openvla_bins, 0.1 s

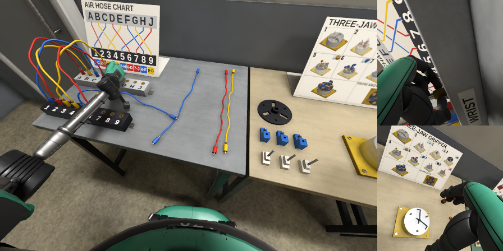R 520 -78 111, 1 57 82, 58 -68 46, 96, tips 15 -12 123, 21 106 124, 4 106 125, -13 107 122, -28 104 102. L -377 -242 685, -78 -23 58, -53 73 -42, 5, tips 18 -32 106, 19 -60 109, 7 -45 63, -10 -43 56, -22 -41 51. Base. Head 5 48. Camera 473, -1 -57 -82

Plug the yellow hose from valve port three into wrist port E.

128 128 128 128 128 128 255 128 128 128 128 128 128 128 128 128 128 128 128 128 128 128 132 129 125 128 128 128 35 128 133 129 127 122 128 128 129 131 128 128 130 128 128 130 128 128 128 128 128
